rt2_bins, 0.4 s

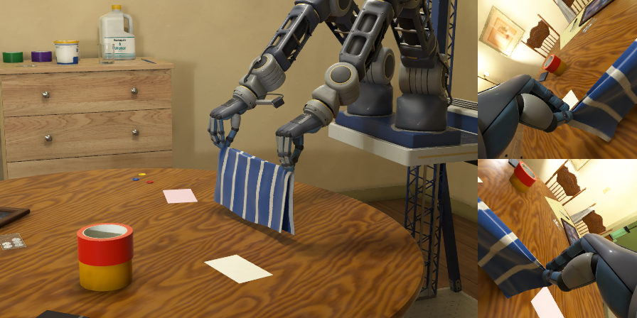R 815 195 163, 19 4 -98, 96 19 19, 0, tips 12 27 104, 15 38 104, 4 36 104, -11 38 102. L 764 451 164, 19 4 -98, -96 -19 -19, 0, tips 12 -27 104, 16 -37 104, 3 -36 104, -11 -39 103. Camera 1381 1772 509, -35 -91 -22, -93 36 0

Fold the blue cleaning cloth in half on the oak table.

0 94 120 104 128 128 128 255 128 128 128 128 128 128 128 128 128 128 128 128 94 120 104 128 128 128 255 128 128 128 128 128 128 128 128 128 128 128 128
